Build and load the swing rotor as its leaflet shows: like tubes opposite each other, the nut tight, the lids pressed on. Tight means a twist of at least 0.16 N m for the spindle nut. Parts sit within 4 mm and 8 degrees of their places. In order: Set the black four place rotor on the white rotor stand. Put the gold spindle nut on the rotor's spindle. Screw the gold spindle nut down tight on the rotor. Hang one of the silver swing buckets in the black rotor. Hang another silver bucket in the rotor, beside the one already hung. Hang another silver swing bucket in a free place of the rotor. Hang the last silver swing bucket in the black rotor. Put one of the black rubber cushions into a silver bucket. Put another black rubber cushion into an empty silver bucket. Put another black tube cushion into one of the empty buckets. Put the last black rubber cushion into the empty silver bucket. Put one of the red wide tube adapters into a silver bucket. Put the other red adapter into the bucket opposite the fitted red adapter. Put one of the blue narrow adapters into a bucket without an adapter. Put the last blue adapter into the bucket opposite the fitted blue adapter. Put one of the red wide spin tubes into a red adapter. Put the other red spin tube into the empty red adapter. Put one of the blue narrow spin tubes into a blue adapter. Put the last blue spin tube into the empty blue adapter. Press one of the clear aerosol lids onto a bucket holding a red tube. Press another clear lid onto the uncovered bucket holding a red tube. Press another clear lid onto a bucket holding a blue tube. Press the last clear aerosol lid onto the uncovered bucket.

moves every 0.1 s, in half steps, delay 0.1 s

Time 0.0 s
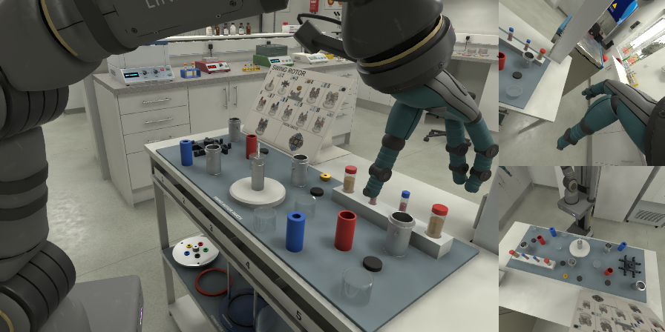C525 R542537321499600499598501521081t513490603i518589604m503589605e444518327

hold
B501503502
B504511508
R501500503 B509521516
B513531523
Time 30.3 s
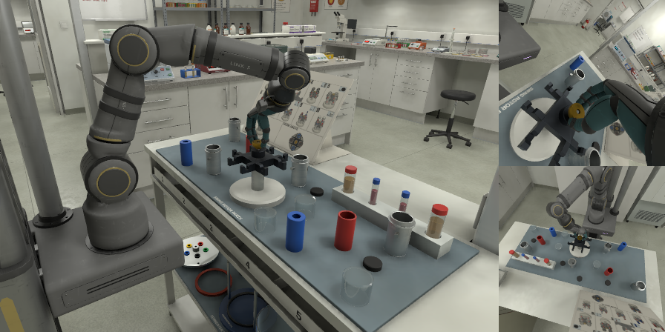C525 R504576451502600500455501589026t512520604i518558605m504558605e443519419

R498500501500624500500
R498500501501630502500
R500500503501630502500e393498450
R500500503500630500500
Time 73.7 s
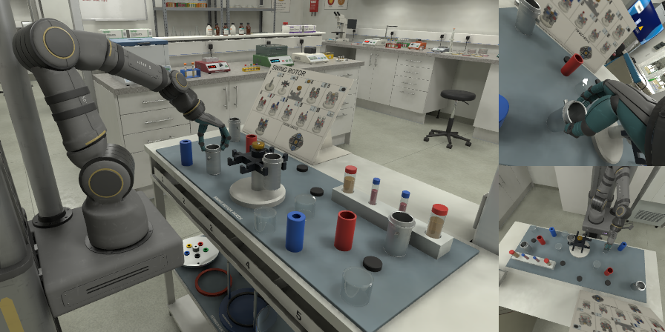C525 R473593485499600499595502532042t513511604i518566606m503566605e406519414

Rt501507499i500496499
R503500500t500507499i500495499m500496499
R503498500
R503492500
R502476499500496500500t501508499
R503454497500490500500t501509499i499496500m500496499
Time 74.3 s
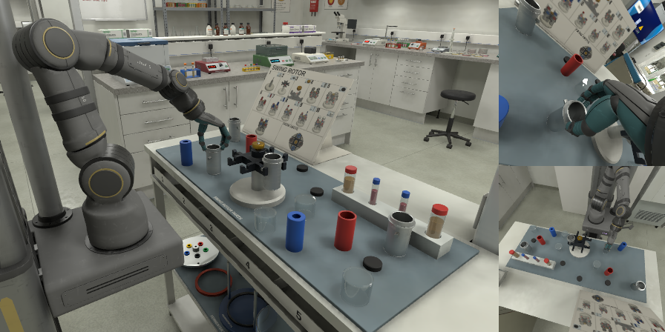C525 R473592485499600499595502532039t513513604i518564605m503565605e406519413

R512428493500478500500t501510499i499495500
R524406488500466500500
R542398479500458500500t500512498i500493499m501494499
R558400466500456500500t500513498i500492499
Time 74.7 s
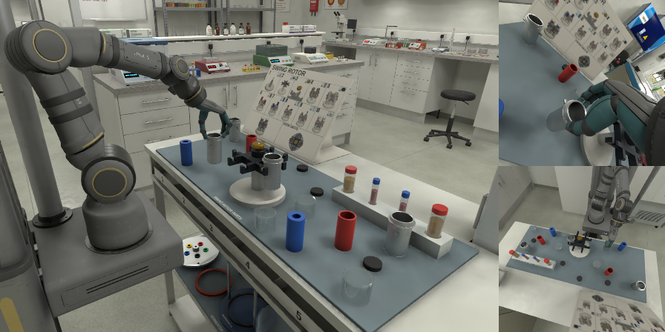C525 R476578484499600499589501546038t513514604i518564605m503565605e406519406

R577412456500456500500t501514498i500491499m501493499
R591426447500456500500t501516497i499490498
R600440443500456500500
R602448441499456498500t501518497i499489498m500492498
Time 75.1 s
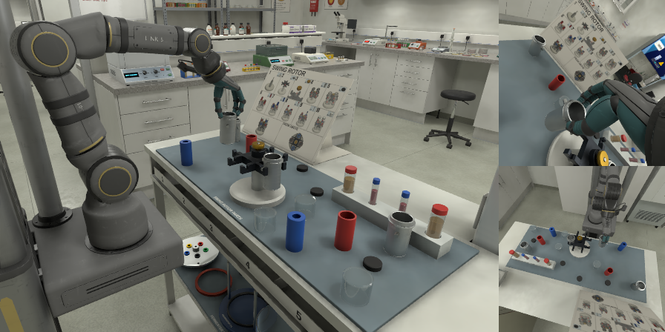C525 R490562476499600499572502570038t513514604i518563605m503564606e414517404

R603456440499456498500t502519496
R603468440499456498500t502520496i500488498m500491498
R593492446502456499500t502521495i500487497
R577518456502458499500t502522495i499486497m501491497
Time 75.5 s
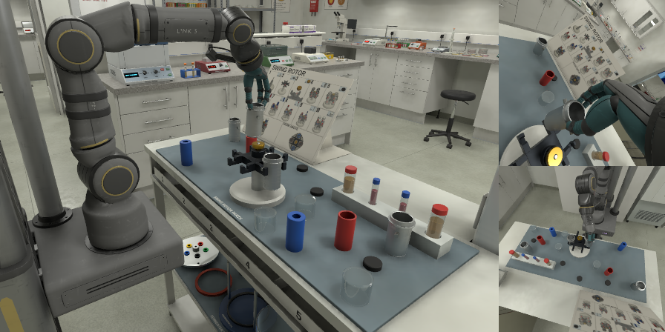C525 R508555465499600498549502587037t513514604i518563605m503564606e428516411

R549536471500464497500
R526544484499474498500
R508530494499486498500
R503514497
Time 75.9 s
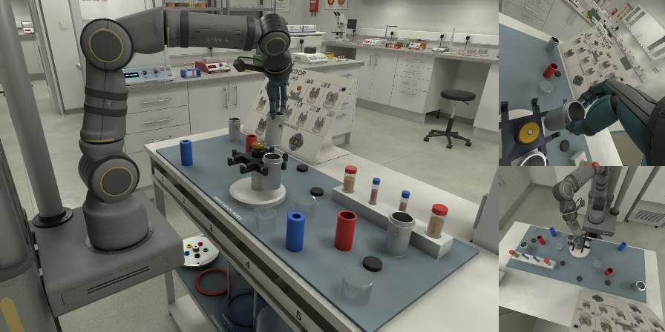C525 R516561460501600499530501596037t513514604i518563605m503564606e436517416

hold
R502500499500500500500
hold
hold
hold
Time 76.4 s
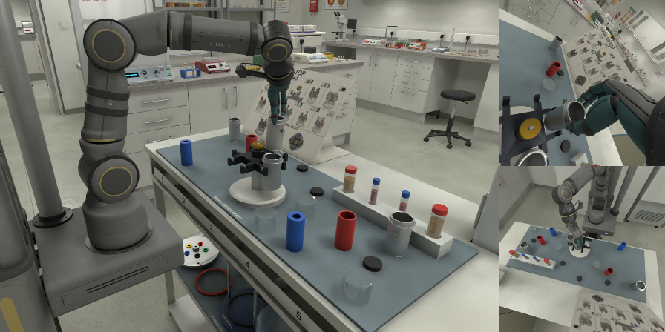C525 R517562460501600499529501596037t513514604i517563605m503564606e436517416

R501502502499500493500
R501506502500500487500
R500510503501498489500
R500510500
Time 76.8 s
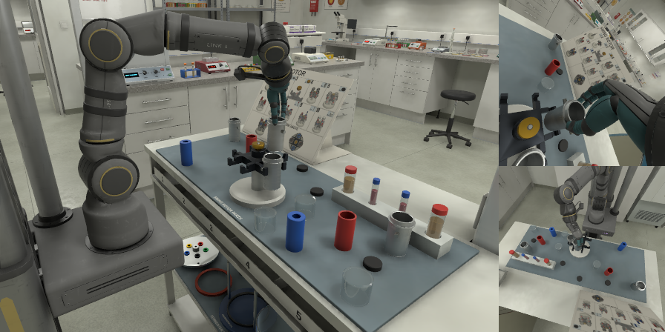C525 R517563460507600499528499596037t513514604i517563605m503564606e434517415

R501512502
R503512500
R502510499
hold
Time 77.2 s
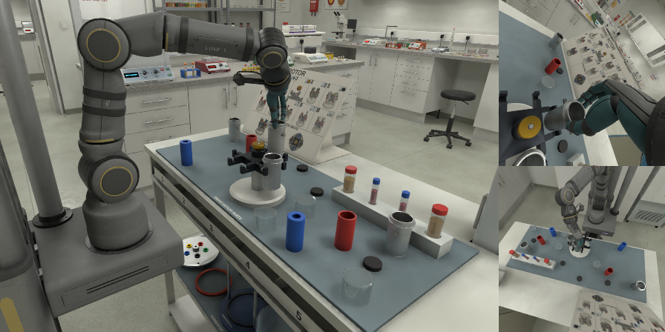C525 R517566460507600499528499596037t513514604i517563605m503564606e434517415

hold
hold
R501518502
R501538502
R500552500
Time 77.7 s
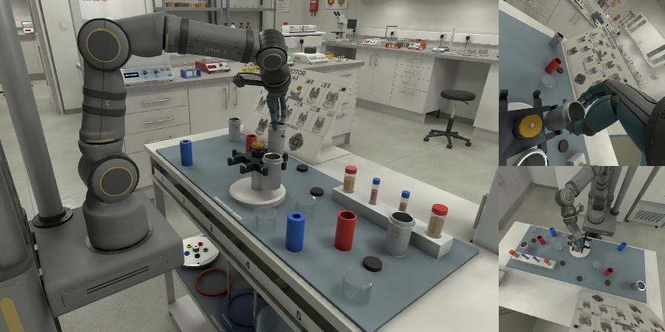C525 R517568460507600499528499596037t513514604i517563605m503564606e434517415

R500550500
R500542500
R502534499
R502524499
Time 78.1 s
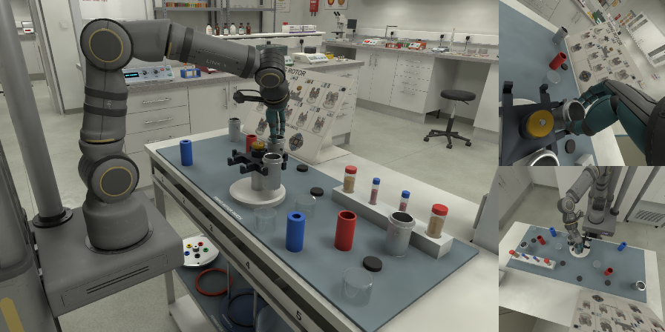C525 R517577460507600499528499596037t513514604i517563605m503564606e435517416

R502518499t500517497i500490498m501493498
R500512500t500506499i500497499m500498499
R500508500t500499500i500501500m500501500
Rt500499500i500501500m500501500
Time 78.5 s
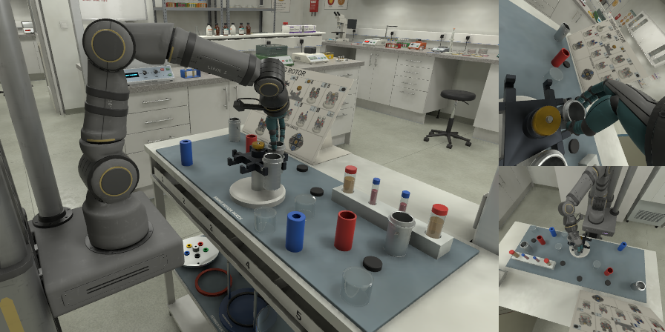C525 R517580460507600499528499596038t512514604i518564605m503564606e436517416

Rt500498500i500501500m500502500
R503500500t500498500i500502500m500503500
Rt501495500i500506500m500506500
Rt501491500i500509500m500508500
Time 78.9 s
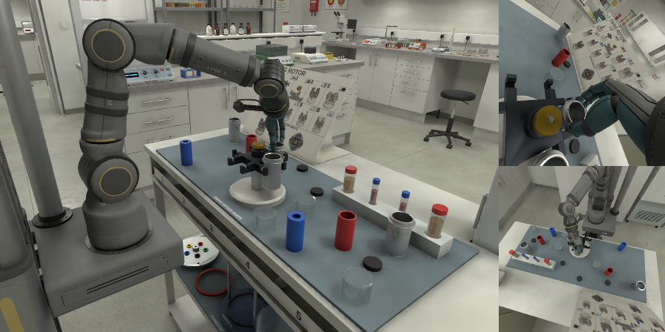C525 R517581460507600499528499596043t512511604i518566605m503567606e436517416

Rt500493500i500507500
Rt500496500
hold
R502484499500502500500t500501500
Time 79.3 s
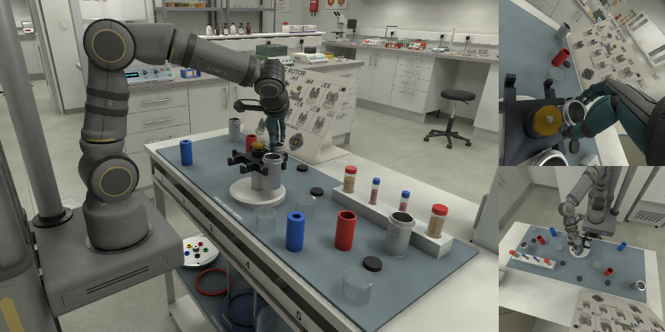C525 R517581460507600499528499596058t513504604i518574605m503574606e436517416

R503464495t500500501i500501500m500501500
R520456477500512500500t500499500
R544464452500524500500t500499500
R565480430501534502500
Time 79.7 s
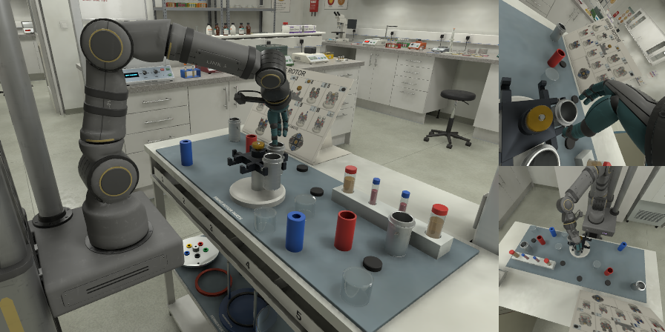C525 R520574456507600499535499594059t513503605i518575605m503574606e435517416

R577494417500536503500
R582502411500538503500
R584506410500538503500
R583508408500538500500
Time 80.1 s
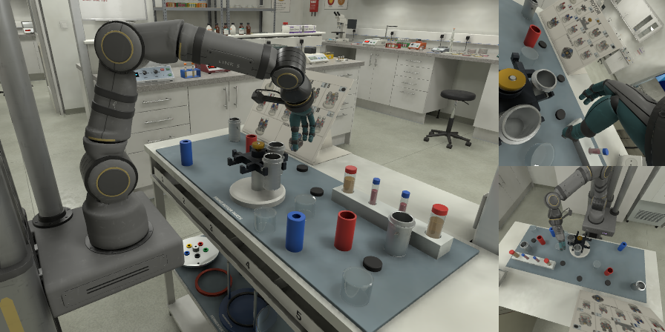C525 R535573440504600497556500583059t513503605i518575605m503575606e443519418

R583510408500536500500
R583510408500536500500
R584510410501538502500
R584510410501538502500
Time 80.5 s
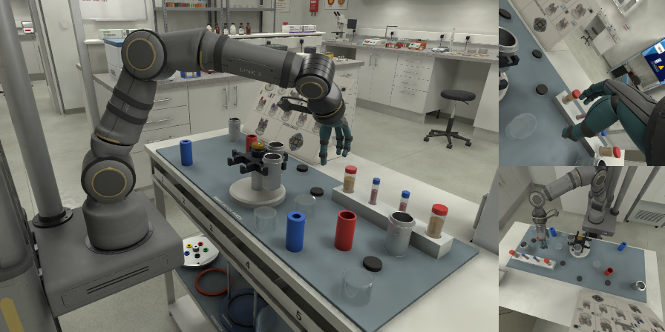C525 R551575422502600497574500567059t513503605i518575605m503575606e456524419

R582510411501538502500
R581512409500536500500
R579512411500536500500
R573516421502538499500
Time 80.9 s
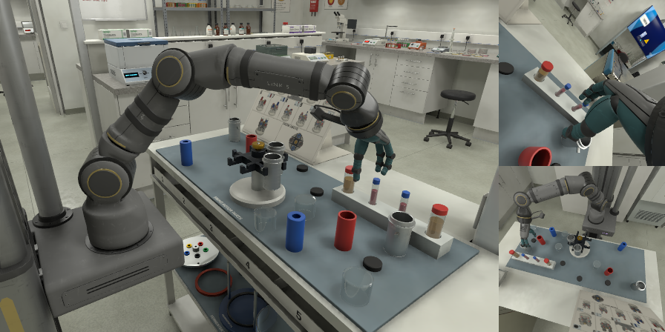C525 R566577405500600497588501548059t513503605i518575605m503575606e470534415

R563520431502538499500
R548524448502534499500
R534526462500528500500
R519520479500520500500
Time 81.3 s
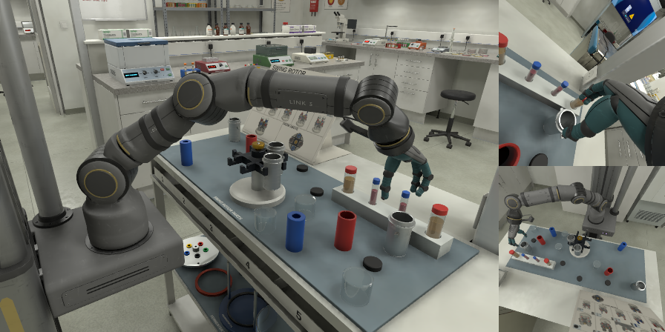C525 R576582394499600498596501527059t513503605i518575605m503575606e478543411

R509510492
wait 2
R500500500
hold
R498512501
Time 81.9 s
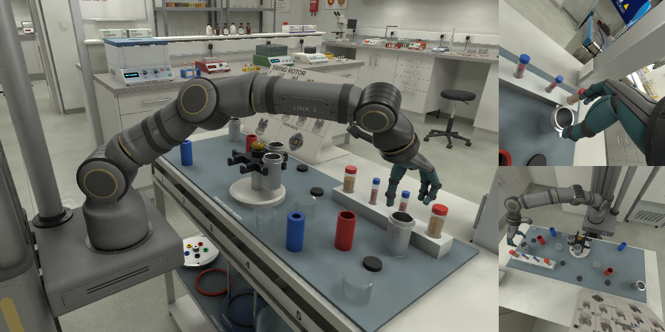C525 R577583393499600498597501523059t513503605i518575605m503575606e478544411

R498530501502498499500
R497542503
R498542501
R498534501
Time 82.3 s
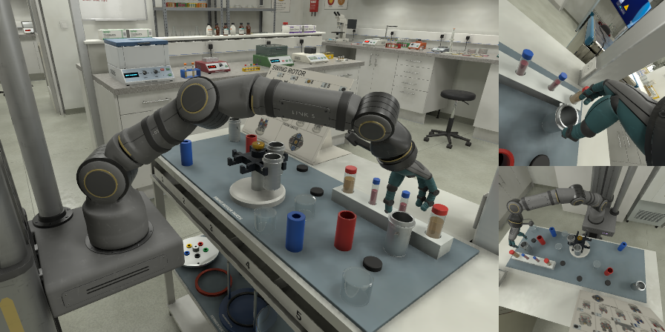C525 R577589393500600499597500523059t513503605i518575605m503575606e478543411

R501524502t500501500i500498500m500499500
R501514502t500506500i500493500m500493500
R500508500t500512500i500488500m500488500
Rt500511500i500488500m500488500
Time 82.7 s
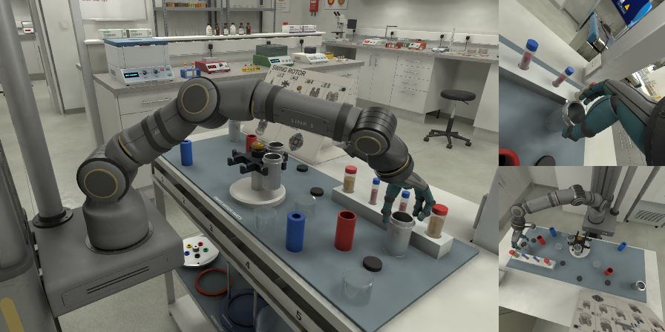C525 R577593393500600499597501524052t513506605i518571605m503571606e478544412

Rt500511500i500489500m500489500
Rt500505500i500498500m501499499
Rt500506499i499499499
R500504500t501506499
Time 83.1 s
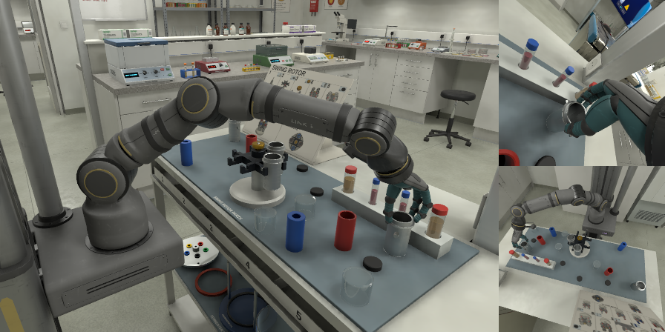C525 R577593393500600499597500524042t512510605i518565606m503565606e478544412

Rt501508499i500494499m500496499
Rt501507500
R501500502
R500500500
R500496500t501509499i499495500m500497500
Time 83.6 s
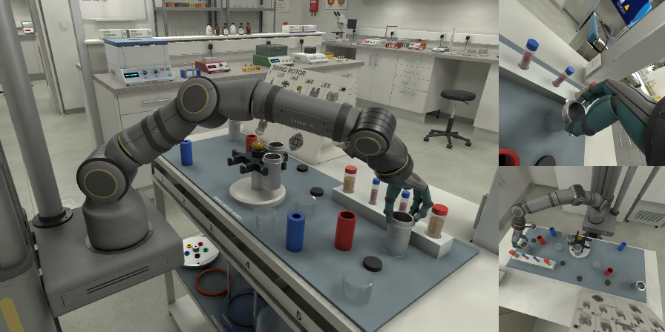C525 R577593393500600499597500524039t513512605i518564605m503564605e478544412

R500484500t501510499i499494500m500496500
R498466501t501512498i499493499m500495499
R491442508500504500500t501513498i500491498m500494499
R483422517500508500500t501514498i500490498
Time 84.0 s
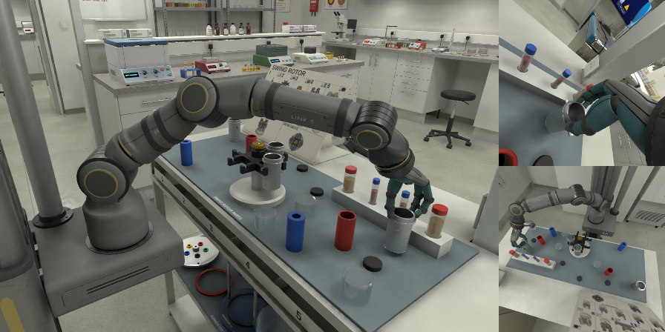C525 R576588394500600499597501523038t513513605i518563605m503564605e477542412

R465412533500510500500t501515497m500493498e464458534
R446416548498510501500t501516497i499490498e442442546
R429428562498510501500t501517497i499489498e422432553
R420442570500512500500t501518496m501492498
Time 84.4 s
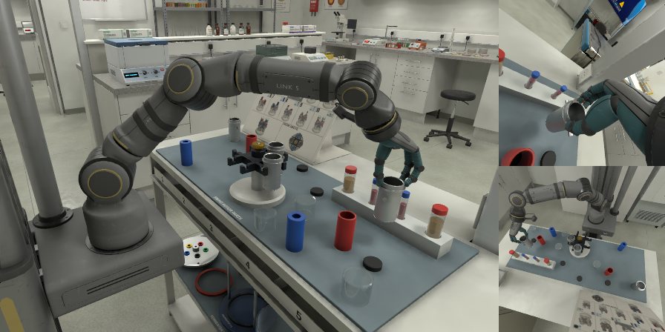C525 R567572402500600498599501517037t513513605i518563605m503563605e467532419

R414454575501512502500t501520496i500488497
R412462579501510502500t501521496i500487497
R412466579500510503500
R413466577500510503500t501523495i499486497m501491498
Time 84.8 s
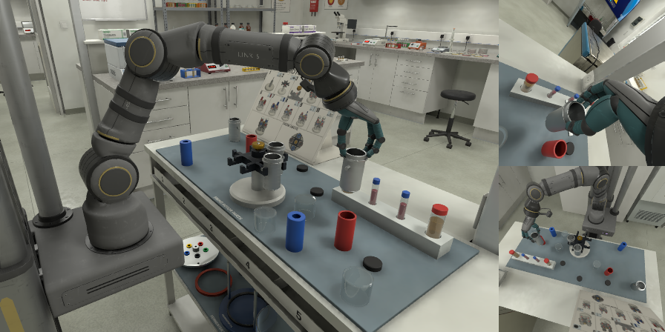C525 R551565416500600499600500509037t513513605i518562605m503563606e447521423

R413466577500510503500
R412468579500510503500
R412470579500510503500
R415470579500510500500
